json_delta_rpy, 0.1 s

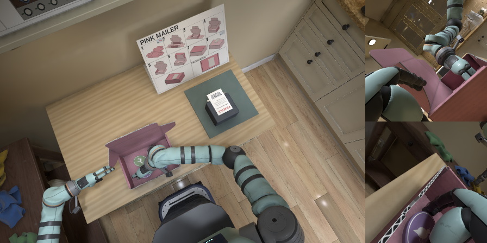R 380 80 885, 0 2 -100, -2 100 2, 66, tips 13 0 105, 18 75 107, 3 83 105. L 442 219 977, 9 -61 -79, -12 78 -62, 81, tips 12 10 103, 18 -89 104, 4 -90 105. Base. Camera 262 -54 1940, 24 -12 -96, -45 -89 0

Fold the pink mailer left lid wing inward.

{"right": {"grip": 0.64}, "left": {"position": {"x": 0.5, "y": -2.3, "z": 0.9}, "middle": {"middle_x": -0.6, "middle_y": 0.5, "middle_z": -0.9}}}
